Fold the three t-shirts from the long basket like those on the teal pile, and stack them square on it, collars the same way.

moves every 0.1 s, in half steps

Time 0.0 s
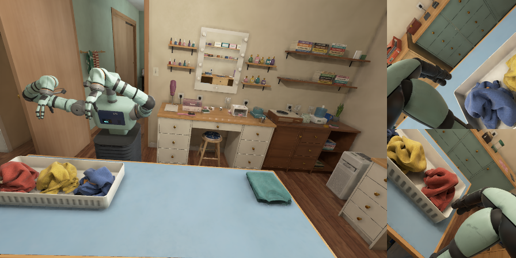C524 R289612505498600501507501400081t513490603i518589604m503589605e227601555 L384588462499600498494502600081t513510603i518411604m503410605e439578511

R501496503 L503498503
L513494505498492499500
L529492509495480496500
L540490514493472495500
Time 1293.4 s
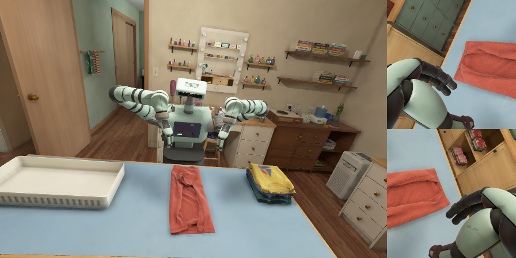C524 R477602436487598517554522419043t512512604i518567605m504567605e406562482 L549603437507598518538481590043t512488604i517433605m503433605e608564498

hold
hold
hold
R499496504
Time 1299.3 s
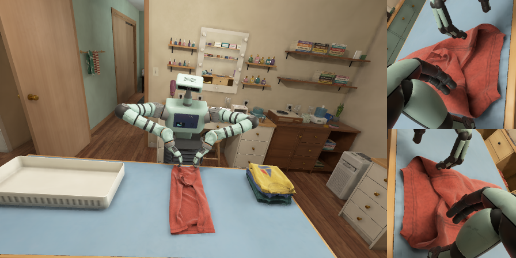C524 R489666485499600499577500436047t513509604i518569605m504569605e404592500 L529667483498600499565502576047t513490604i518431605m503431605e609595520

R499508502 L499506502
R499518502 L497516501
R499520502 L498520499
R499520502 L500520500
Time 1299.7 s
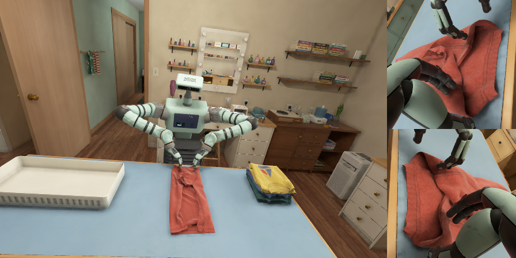C524 R489669485499600499577500436047t513509604i518569605m504569605e404595500 L528670482498600499565502576047t513490604i518431605m503431605e608598519

R499518502 L497520501
R497520503 L497520503
R497520501 L499518502
R499518502 L500518500
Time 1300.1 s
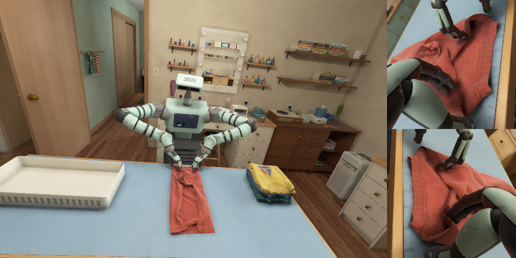C524 R489674485499600499577500436047t513509604i518569605m504569605e404600499 L528675482498600499565502576047t513490604i518431605m503431605e608602518

R499510502 L499510502
L499506502m500499501
Li500499500
hold
Rt500503501i500497501m500498501 Lt500497500i500502500m500501501
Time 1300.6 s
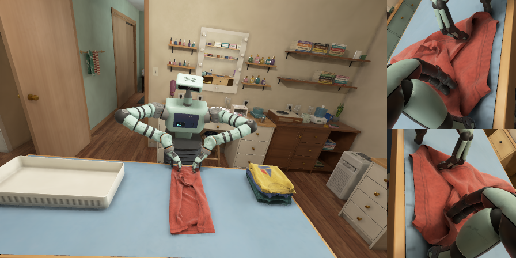C524 R489675485499600498577499436047t513509604i518569605m504569605e404601499 L528676482498600498565503576046t513490604i517432605m503432604e608603518

Rt500504500i500498500m500500501 Lt500496500m500500501
Rt501511499i500493500m500497500 Lt500489499i500507500m500502501
Rt500501500i500499500m500499500 Lt500499500i500501500m500499501
Rt500508499i500493500m500496500 Lt500492499i500506500m500503501
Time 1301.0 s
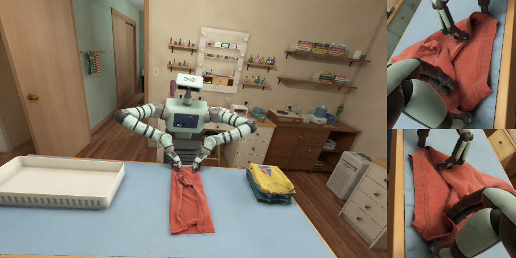C524 R489675485500600498577499436038t513516604i518567605m504567605e404601499 L528676482498600498565503576037t513483604i517434605m503433604e608603518

Rt501513497i500488498m500493499 Lt501487498i500511499m500506500
Rt501515497 Lt501486498
Rt501516496i500486497m500492499 Lt501484495i500514497m500508499
Ri500489498m500493499 Lt501488496i500513497m500507499
